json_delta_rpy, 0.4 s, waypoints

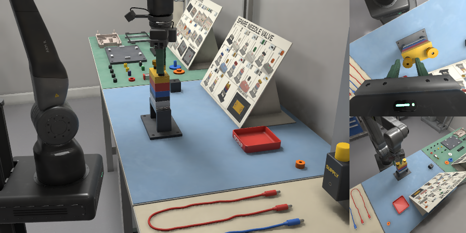R 371 65 210, -1 1 -100, 13 99 1, 41. Base. Camera 363 -1150 598, 3 91 -41, 100 -4 -1

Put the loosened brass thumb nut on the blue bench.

{"arm": {"position": {"x": 0.2, "y": 0.3, "z": -0.3}, "rotation": {"roll": -0.1, "pitch": 0.0, "yaw": -0.2}, "grip": 0.34}, "base": {"forward": -0.1, "left": 0.1, "turn_left": 0.0}}
